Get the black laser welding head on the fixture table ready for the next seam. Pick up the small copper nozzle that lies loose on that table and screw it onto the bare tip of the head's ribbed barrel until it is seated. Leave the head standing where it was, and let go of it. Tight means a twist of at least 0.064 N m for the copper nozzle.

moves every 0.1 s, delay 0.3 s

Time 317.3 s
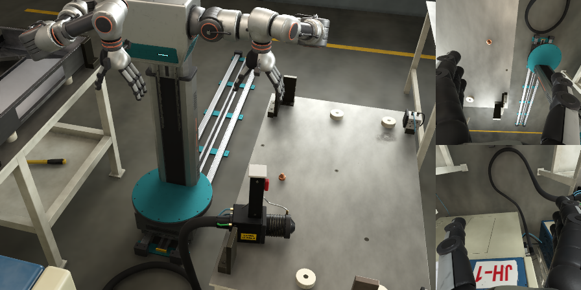C540 R421695557500600500596500473126t500425645i523574647m500574647r477574647e353673595 L533700562500600500404500527126t500576645i523426647m500426647r477426647e583677618

hold
B502500495
B505500482
B510500465
B515501451
B518501441
B519501436
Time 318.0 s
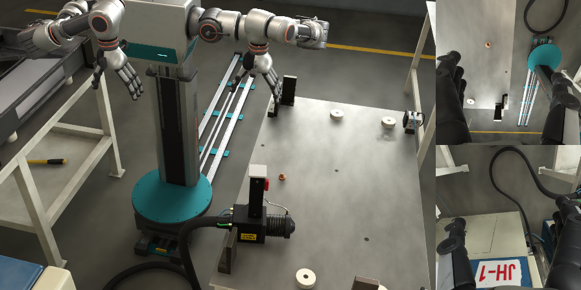C540 R417695557500600500595500469126t500425645i523574647m500574647r477574647e350673596 L528700558500600500405500531126t500576645i523426647m500426647r477426647e582677614

B519503437
B517504443
B513504453
B508502467
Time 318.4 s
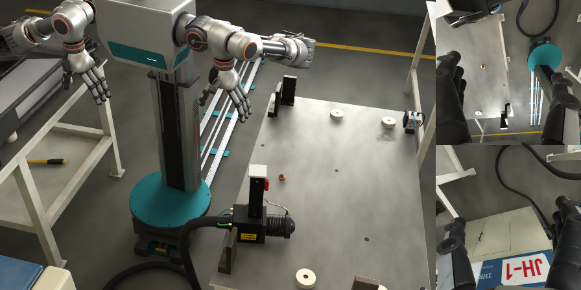C540 R390696555500600500588500452126t500425645i523574647m500574647r477574647e334673605 L500700535500600500412500548126t500576645i523426647m500426647r477426647e565677583

B503500484
hold
hold
hold
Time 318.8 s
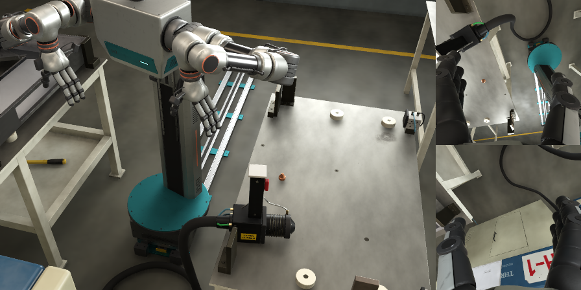C540 R375696556500600500581500442126t500425645i523574647m500574647r477574647e323673615 L481701523500600500419500558126t500576645i523426647m500426647r477426647e548676558

hold
hold
hold
hold
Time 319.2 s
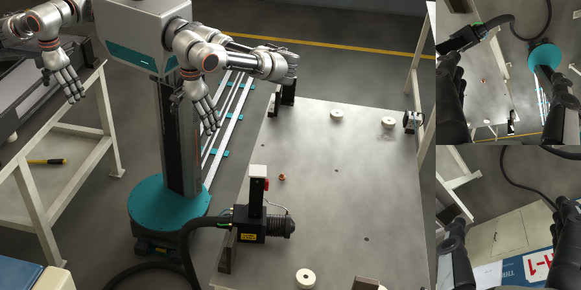C540 R375695557500600500581500441126t500425645i523574647m500574647r477574647e323673616 L481700523500600500419500559126t500576645i523426647m500426647r477426647e547677558

hold
hold
hold
Li500497499r500497499
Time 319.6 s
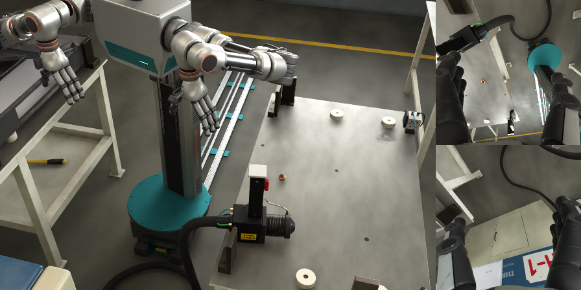C540 R374695557500600500581500441126t500425645i523574647m500574647r477574647e323673615 L480700523500600500419500559126t500576645i523426647m500426647r477426647e547677558

Li500489495r500489495
Li500480489r500480489
Li500481489r500481489
Li500484489r500484489
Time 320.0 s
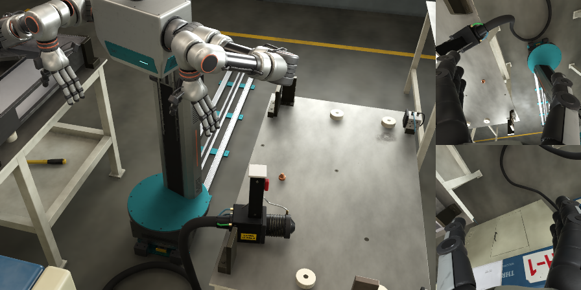C540 R374696557500600500581500441126t500425645i523574647m500574647r477574647e323673615 L480700523500600500419500559126t500576645i523424646m500426647r477424646e547677558

Li500489491r500489491
hold
hold
L504500499502497499500t500499500m500501500
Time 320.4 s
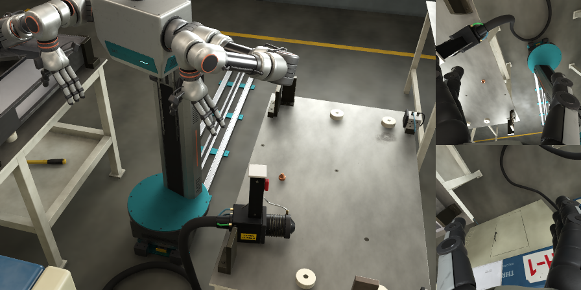C540 R374695557500600500581500441126t500425645i523574647m500574647r477574647e323673615 L480700523500600500419500559126t500576645i523403634m500426647r477403634e547677558

L508501497504494497500t500493500m500507500
L511503496505492497500t500488500m500512500e501490503
L514503497506490497500t500489500m500511500e502488505
L515502498507490496500t500491499m500511499e503489505
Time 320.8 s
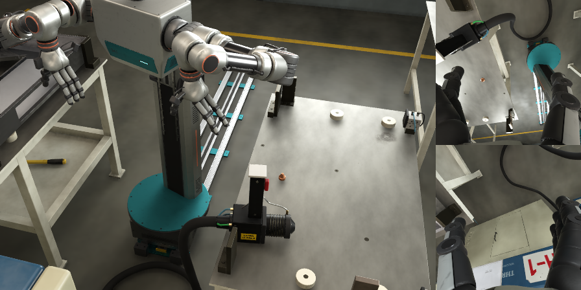C540 R374695557500600500581500441126t500425645i523574647m500574647r477574647e323673616 L482700523501600502417500556126t500575645i523398629m500427647r477398629e547677558

L517504498508488496500t500493500m500511500e503487506
L522506498509484496500t500494500m500511500e505487509
L528509499510481495500t500494500m500512500e507481514
L531511502511480496500t500493499m500512500e507471519
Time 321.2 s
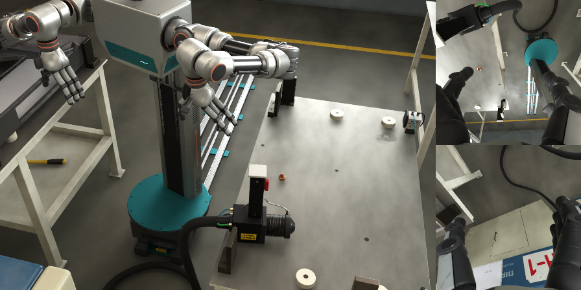C540 R374695557500600500581500441126t500425645i523574647m500574647r477574647e323673616 L488702522505599513410499543102t500562645i523398629m500442647r477398629e548673559

L532512506511479497500t500492499m500512500e507465524
L533513509510478498500t500492500m500512500e505464525
L533515511509478499500t500491500m500512500e502466524
L534516513508478500500t500491500m500511500e503474524
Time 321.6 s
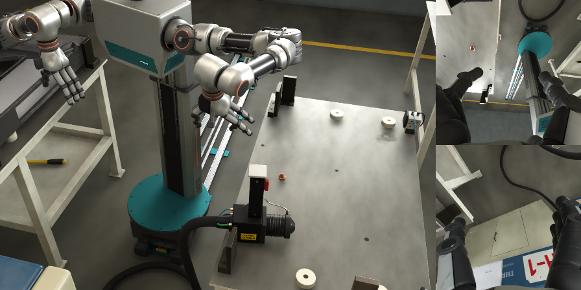C540 R374696557500600500581500441126t500425645i523574647m500574647r477574647e323673616 L500706522504595531401500515081t500555645i523398629m500456647r477398629e551663566

L536518515508477501500t500490500m500505500e507486524
L537520518508477502500t500491500m500504500e509493524
L537521522507477502500t500489500e509494526
L538522525506476503500t500488500e509494528
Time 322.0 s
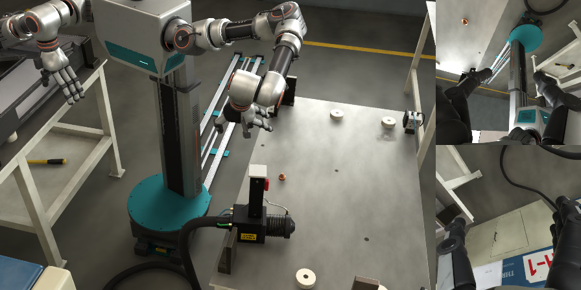C540 R374695557500600500581500441126t500425645i523574647m500574647r477574647e323673616 L515713528492590543402501480058t500546645i523398629m500470647r477398629e553650577

L539524528505475503500t500494499i500501501m500510498r500501501
L539526531505475503500t500499500i500500501m500500499r500500501
L540527533505474504500t500497500m500498500
L541529536504474505500
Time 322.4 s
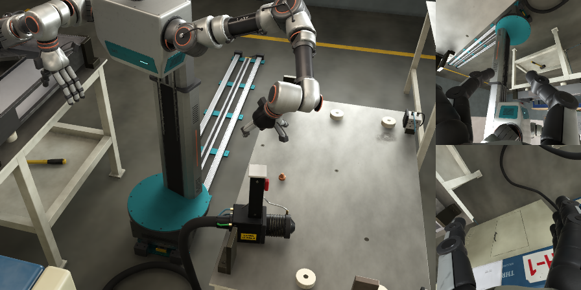C540 R374695557500600500581500441126t500425645i523574647m500574647r477574647e323673616 L532722538470584546416500445044t500534645i523398629m500472647r477398629e557647588

L542530539503474505500
L541531541502473505500t500498500
L536528538502476504500
L526521528502483503500
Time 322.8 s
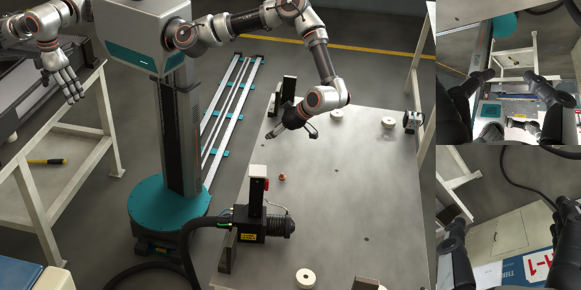C540 R374696557500600500581500441126t500425645i523574647m500574647r477574647e323673616 L549735553447578535445500416041t500531645i523398629m500473646r477398629e561647602

L515513517501490501500
L506505507
L501501501
hold
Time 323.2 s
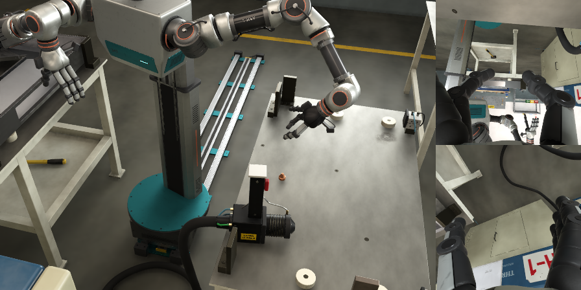C540 R374695557500600500581500441126t500425645i523574647m500574647r477574647e323673616 L563746567434573517475500403040t500530645i523398629m500472646r477398629e565653614

L500500500500500500500
R501501500 L500501500
R500505500e500505500 L500505500e500506502
R500511500e500511500 L500511500e500512502
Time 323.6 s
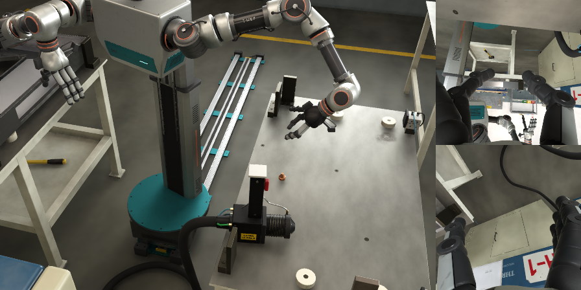C540 R374696557500600500581500441126t500425645i523574647m500574647r477574647e323673615 L563746568434573516476500403040t500530645i523398629m500472646r477398629e565654615

R500517500e500517500 L500516500e500517501
R500522500e500521500 L500521500e500520500
R500525500e499524500 L500525500e501523499
R500522500e499521500 L500523500e501521499
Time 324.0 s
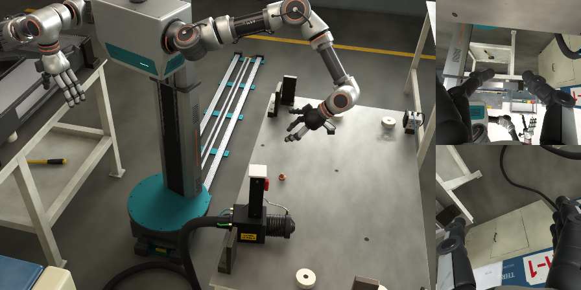C540 R374698557500600500581500441126t500425645i523574647m500574647r477574647e323676616 L564749568434573516476500403040t500530645i523398629m500472646r477398629e565657616

R500518500e500518500 L500518500e500518500
R500518500e500518500 L500518500e500518500
R500518500e500518500 L500518500e500518500
R500517500e500517500 L500517500e499517500
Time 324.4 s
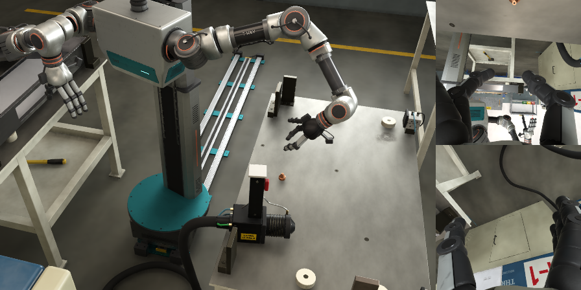C540 R374709557500600500581500441126t500425645i523574647m500574647r477574647e322685616 L564760568434573516476500403040t500530645i523398629m500472646r477398629e566667615

R500519500e500519500 L500519500e499519500
R500522500e500522500 L500521500e500522500
R500522500e500522500 L500522500e500522500
R500521500e500522500 L500522500e500521500
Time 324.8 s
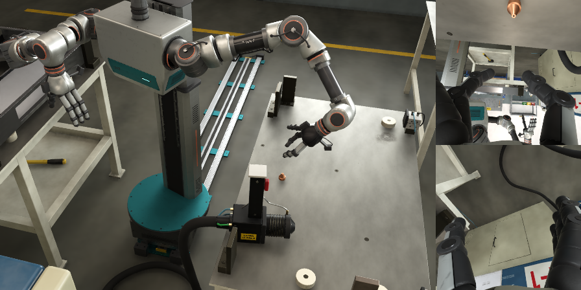C540 R374717557500600500581500441126t500425645i523574647m500574647r477574647e322693616 L564768568434573516476500403040t500530645i523398629m500472646r477398629e566675615

R500520500e500521500 L500520500e500520500
R500520500e500520500 L500519500e500520501
R500517500e500518500 L500517500e499518501
R500511500e501513500 L500512500e499514502
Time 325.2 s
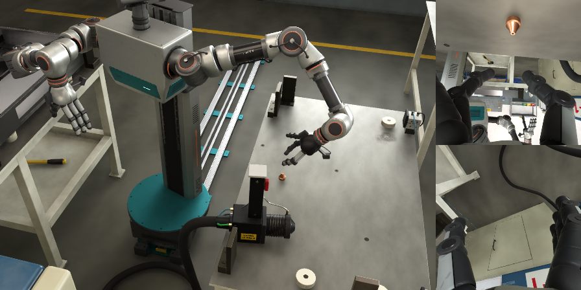C540 R374726557500600500581500441126t500425645i523574647m500574647r477574647e322703616 L564777568434573516476500403040t500530645i523398629m500472646r477398629e566684615

R500505500
hold
hold
hold
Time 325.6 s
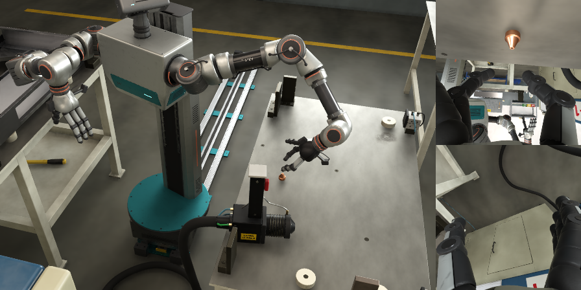C540 R374734557500600500581500441126t500425645i523574647m500574647r477574647e323711615 L564784568434573516476500403040t500530645i523398629m500472646r477398629e565692616

hold
L499504499
L499508499
R500500500 L499513499
L498518499
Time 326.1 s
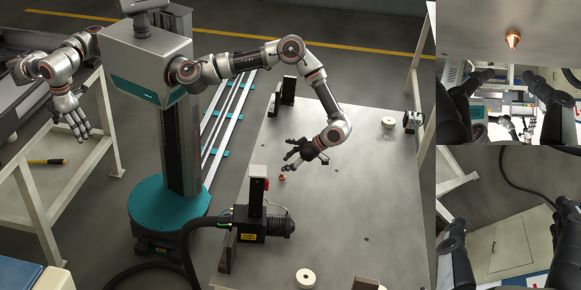C540 R374734557500600500581500441126t500425645i523574647m500574647r477574647e323711615 L564784568434573516476500403040t500530645i523398629m500472646r477398629e565692616

L498521499t500496499i500501501m500505499r500501501
L499522499t500498500i500500499m500501500r500500499
L498519499t500497499i500501500m500504499r500501500
L499515499t500500501i500499499m500499500r500499499
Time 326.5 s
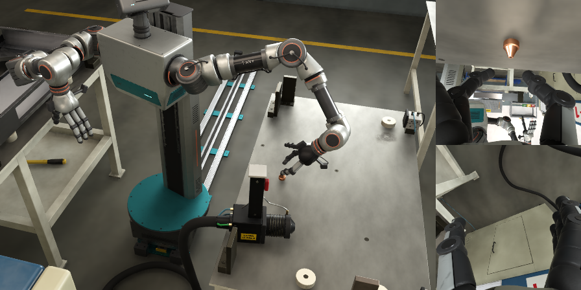C540 R374734557500600500581500441126t500425645i523574647m500574647r477574647e323711615 L563790568434573516476500403040t500530645i523398629m500472646r477398629e566696614

L500511500
L500507500t500501500m500498501
L500505500m500499501
L500503500
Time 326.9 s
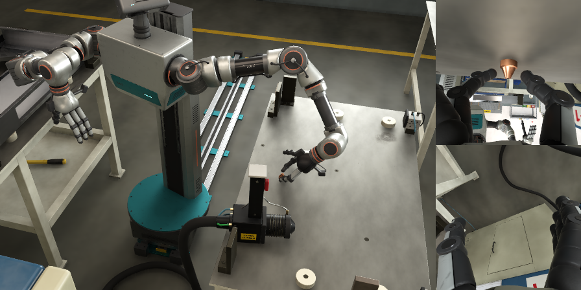C540 R374734557500600500581500441126t500425645i523574647m500574647r477574647e323711615 L562798567433573516476500403035t500527645i523398630m500475646r477398630e567701611

hold
L500503500
Lt500496501m500505500
hold
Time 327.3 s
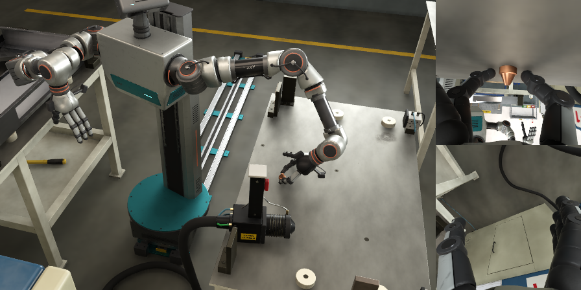C540 R374734557500600500581500441126t500425645i523574647m500574647r477574647e323711616 L562800567434573516476500403037t500528645i523397629m500473647r477397629e568702611

Lm500505500
Lt500495500m500505500
Lt500494500m500505500
Lm500505500
Lt500494500m500505500
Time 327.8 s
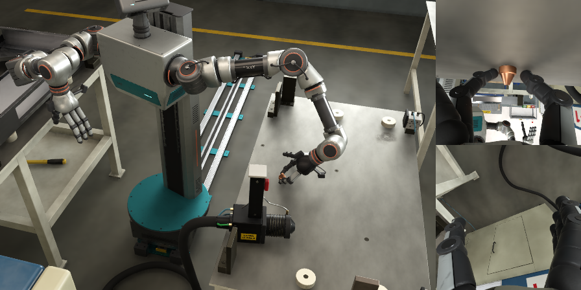C540 R374734557500600500581500441126t500425645i523574647m500574647r477574647e323711616 L562800567434573516476499403032t500527645i523397629m500477647r477397629e568702611

Lt500493499m500505500
Lt500497499m500502499
Lt500494498i500503502m500506497r500502502
Lt500492498i500506505m500508497r500506505
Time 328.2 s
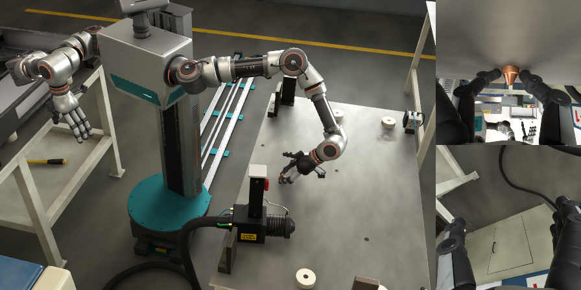C540 R374734557500600500581500441126t500425645i523574647m500574647r477574647e323711616 L562800567433573515476499403025t500525646i523397629m500483647r477397629e568702611

Lt500492498i500506505
L500502501i500506505r500506505
L500499501i500506505r500506505
L500495501i500506505r500506505
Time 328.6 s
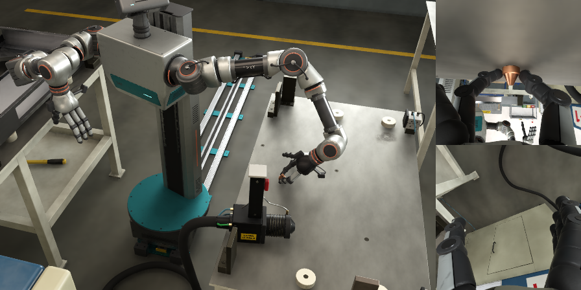C540 R374734557500600500581500441126t500425645i523574647m500574647r477574647e323711615 L562800567433573516476499403023t500525645i523398630m500484646r477401632e568702611

L500492500i500506505r500506504
L500489500t500494498i500506505m500506497r500502501
L500487500t500496499i500507504m500504499r500499499
L500488500i500503502r500500499
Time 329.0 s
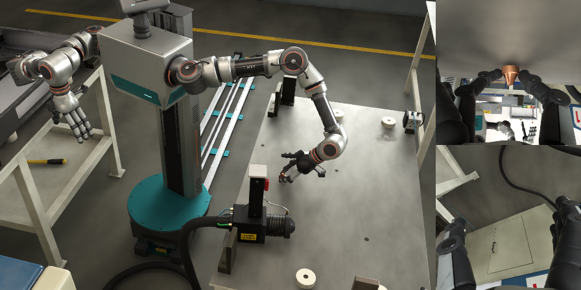C540 R374734557500600500581500441126t500425645i523574647m500574647r477574647e323711615 L562799567434573516476500403022t500524645i523404634m500484647r477407637e567701611

L500490500r500501500
L500493500i500500499m500506498
hold
hold
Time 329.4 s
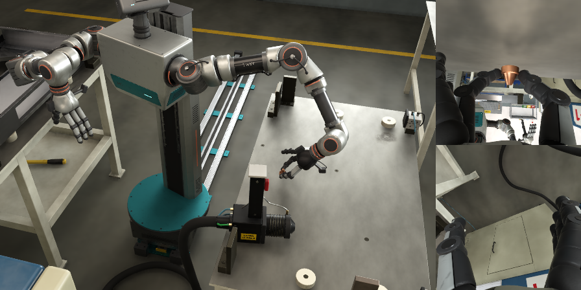C540 R374734557500600500581500441126t500425645i523574647m500574647r477574647e323711615 L562793567434573516476500403023t500523645i523410639m500483647r477409638e567698613

hold
L501500497502498500500
L501500494505495501500
L502500491509491502500
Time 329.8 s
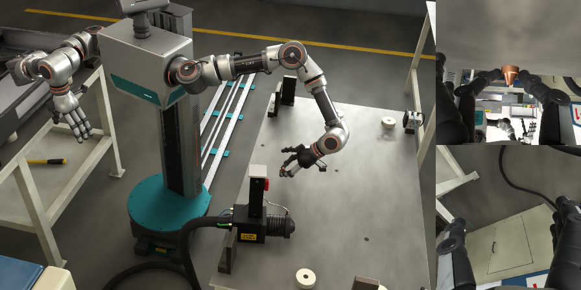C540 R374734557500600500581500441126t500425645i523574647m500574647r477574647e323711615 L562792567434573516476500403023t500523645i523411638m500483647r477410638e566697613

L504499487513488502500
L504499483517485502500
L504499481519482503500
L504500480519481503500m500507498
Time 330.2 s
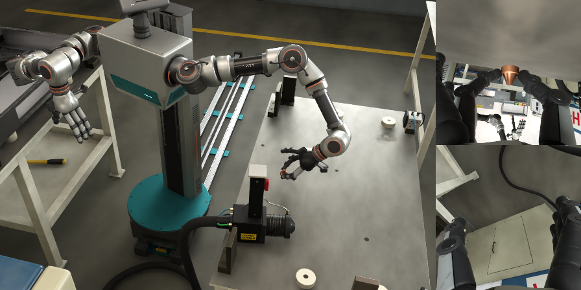C540 R374734557500600500581500441126t500425645i523574647m500574647r477574647e323711615 L563792564431570517486510401023t500523645i523410638m500483647r477410638e567698609

L505500480519482502500i500500501m500508497r500501501
L505499480519482503500t500495498m500509497r500503502
L504499480519482503500t500494498i500503502m500509497r500504503
L504499481519482503500i500506504r500505503
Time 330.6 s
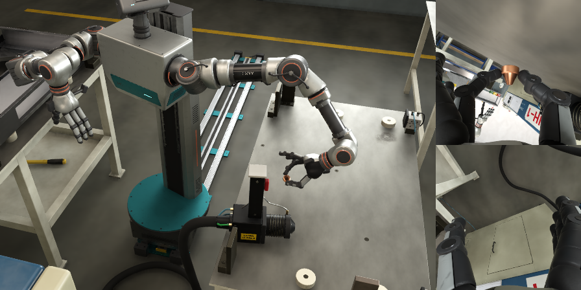C540 R374734557500600500581500441126t500425645i523574647m500574647r477574647e323711615 L565791555423562516512538408023t500524645i523410638m500483647r477410638e566702598

L505499481519481503500i500506504r500505502
L505499481519481502500i500505503r500503502
L504499481519482503500
L504499481519482503500
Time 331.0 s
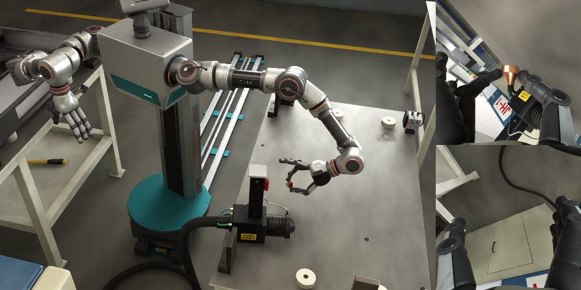C540 R374734557500600500581500441126t500425645i523574647m500574647r477574647e323711615 L567790546417554511533564431022t500523645i523413641m500484646r477414641e564709587

L504499480519482503500
L504499480519481503500
L504500481519481503500
L504499481519481503500
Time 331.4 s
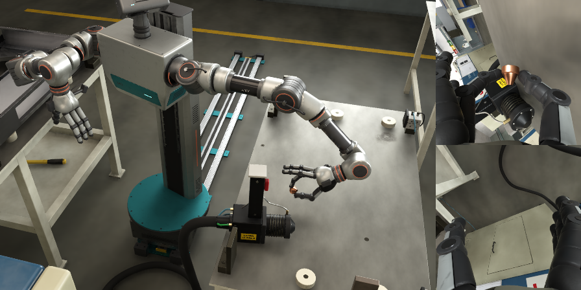C540 R374734557500600500581500441126t500425645i523574647m500574647r477574647e323711616 L569789537413549502545582465022t500523645i523417643m500484646r477416643e561716579

L504499481519481502500
L504498481519482503500e496505492
Re501500500 L504498481519481503500e495506491
L504499481519481503500e497502495
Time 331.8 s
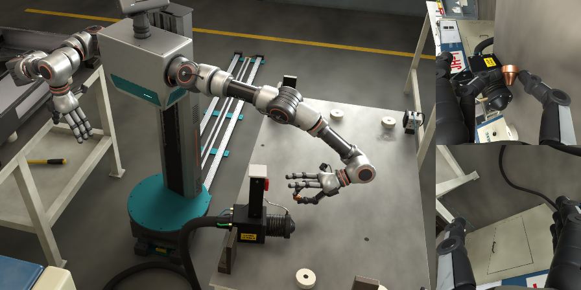C540 R374734557500600500581500441126t500425645i523574647m500574647r477574647e323711615 L571789528412546491546589504022t500523645i523417643m500484646r477416643e557721571

Re500499500 L504499481519481503500e498500496
L504498481519481503500e498497496
L504499481519482503500
L503499480517483502500
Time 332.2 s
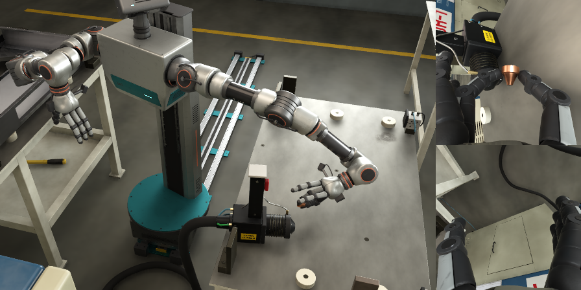C540 R374734557500600500581500441126t500425645i523574647m500574647r477574647e323711615 L573788520414547481537585538022t500523645i523417643m500484646r477416643e555723568

L501500478515485502500
L499501476511489501500
L497504475507492501500
L495504476504496501500
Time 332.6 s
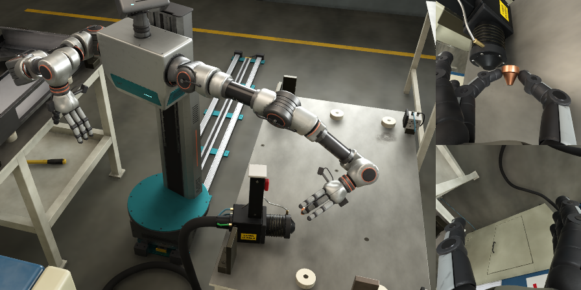C540 R374734557500600500581500441126t500425645i523574647m500574647r477574647e322711616 L574788510419550471516568572022t500523645i523417643m500484646r477416643e554723567

L495505480501498500500
L496504485
L497502490t500495499m500508497r500500499
Lt500496499i500497498m500506498r500498498
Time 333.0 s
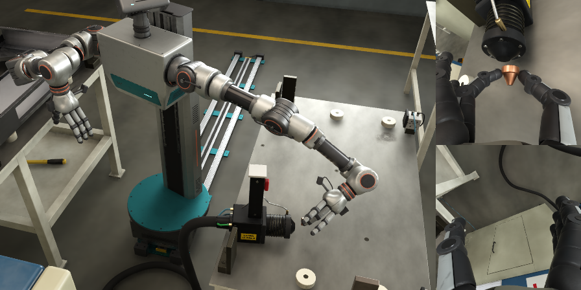C540 R374734557500600500581500441126t500425645i523574647m500574647r477574647e322711616 L572789499421553469509560580022t500523645i523417643m500484646r477416643e553729565

L500501499i500495497r500496497
Li500494497r500495497
Li500495497r500495498
hold
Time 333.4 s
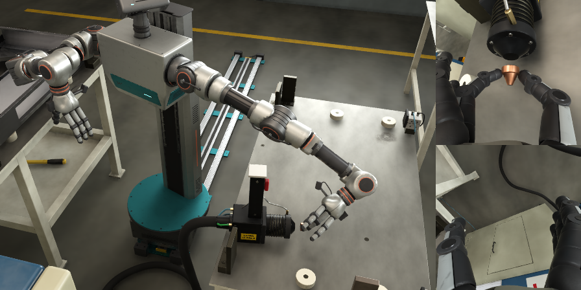C540 R374734557500600500581500441126t500425645i523574647m500574647r477574647e322711616 L572790496421553468508560579022t500524645i523416642m500484646r477416642e552736565

L500501500500499499500
L494501499500499498500i500499499r500499499
L490499499500501498500i500499499r500497498
L492498501
L496500501r500500499
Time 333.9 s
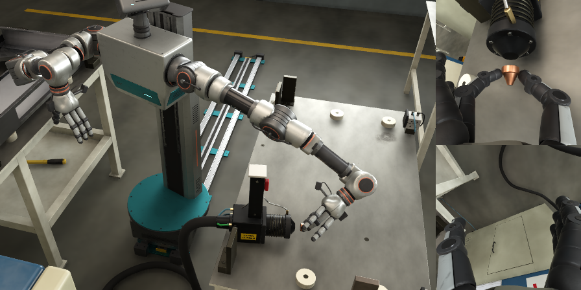C540 R374734557500600500581500441126t500425645i523574647m500574647r477574647e322711616 L572791496422553467508560579022t500524645i523411639m500484646r477410639e552734565

L497500500t500495499i500501501m500507498r500500499
L497500500t500496499m500506498r500501500
L497499501i500500501r500501501
Re500500501 L497499501e498494498
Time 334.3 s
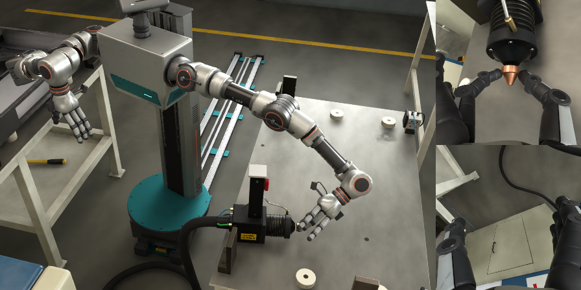C540 R374734557500600500581500441126t500425645i523574647m500574647r477574647e322711616 L568790496422554468509560579022t500524645i523410638m500484646r477407637e553725565

Lr500501501
L498499501497500500500t500496499i500499499m500506498
L498499501494500501500m500508497r500502501
L499500501490500501500t500495499m500508497r500503502
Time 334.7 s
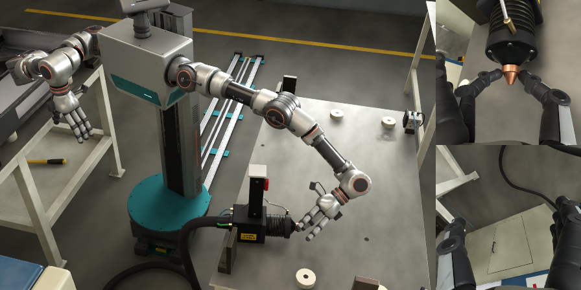C540 R374734557500600500581500441126t500425645i523574647m500574647r477574647e322711616 L567791496423554468509560579022t500523645i523409639m500484646r477409638e553722565

L499500501486500502500t500494499i500503502m500509497r500504502
L499500502484500502500i500505503r500505503
L499500502483500502500i500505503
L499500502483500502500t500494498i500504502r500504502
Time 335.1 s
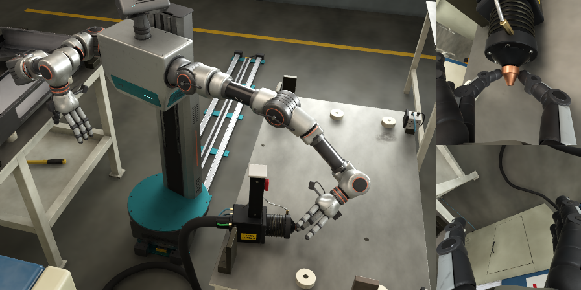C540 R374734557500600500581500441126t500425645i523574647m500574647r477574647e323711616 L567791496422551463509567573022t500524645i523409638m500484646r477411639e553720565

L499500502483500502500i500504502
L499501502483500502500
L499501502484500502500
L499500502488500501500
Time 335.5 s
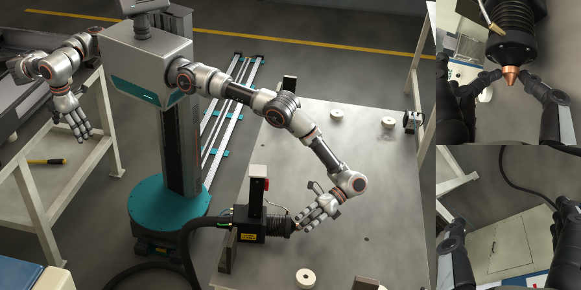C540 R374734557500600500581500441126t500425645i523574647m500574647r477574647e322711616 L567791496421540453507582557022t500524645i523413641m500484646r477415642e554722565

L499500502493500501500
L499500501496500501500
hold
hold
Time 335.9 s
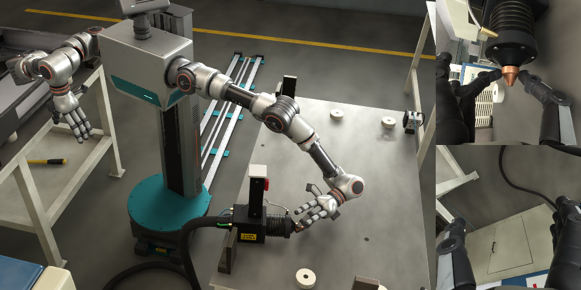C540 R374734557500600500581500441126t500425645i523574647m500574647r477574647e322711616 L567791497420525445505594534022t500524645i523416642m500484646r477418643e553726565

Lt500497500m500504499
L500499501501499500500t500501500m500501500
L499499501505497499500m500499500
L499499500510495497500t500502500m500498500
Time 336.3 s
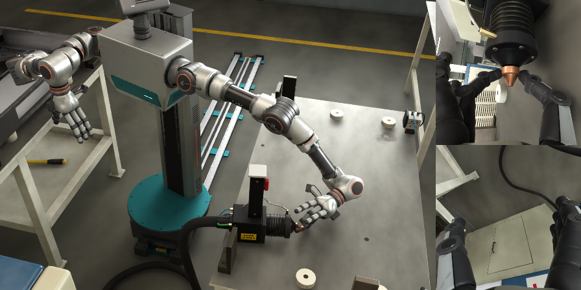C540 R374734557500600500581500441126t500425645i523574647m500574647r477574647e323711616 L567791497420522444505595531022t500524645i523416642m500484646r477418643e553728565

L499498501519492494500t500502500m500498500
L498498501527489492500t500503500m500497500
L497497501530488490500t500504500i500492495m500493500r500492495
L498497500531489488500t500502500i500487492r500486491
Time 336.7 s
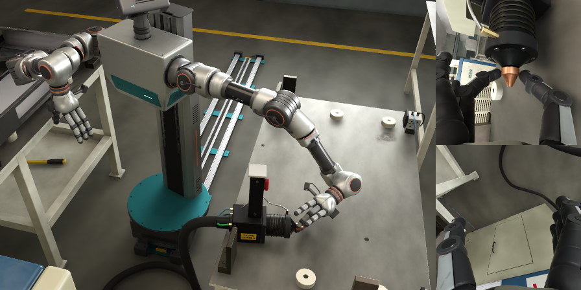C540 R374734557500600500581500441126t500425645i523574647m500574647r477574647e323711616 L567791497424531442505590543026t500526645i523417642m500482647r477418643e554721566

L498496498531491486500t500500499i500485490r500484490
L497497497531493485500i500489492r500488492
L497497497531495484500t500499500i500493494r500493495
L497498496531496485500t500497500i500496496m500503500r500496497
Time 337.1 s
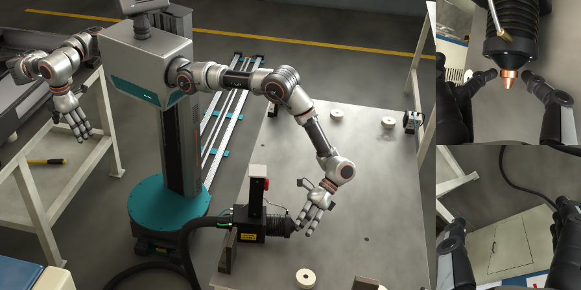C540 R374734557500600500581500441126t500425645i523574647m500574647r477574647e323711616 L566791497442567453506561579035t500529645i523407637m500476647r477408637e551698568

L497499495531498488500t500492500m500505500
L498500495529499491500t500495500m500505500
L499501497523500495500t500498500m500505500
L499500499514500498500i500499500m500501500
